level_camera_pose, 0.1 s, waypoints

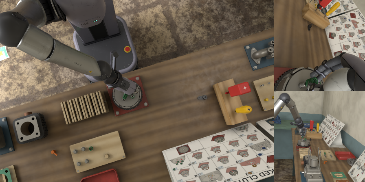R -28 991 127, 0 100 0, 89 0 -46, 9, tips 12 27 104, 20 47 106, 5 50 106, -8 35 48. Base. Camera 1122, 0 99 11, 100 0 0
R493748282500600500589500454009t500500500i500500500m500500500r500500500 B500500500

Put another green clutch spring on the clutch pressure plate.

R493750281500600500589500454000t500507498i499498499m501496498r500500501
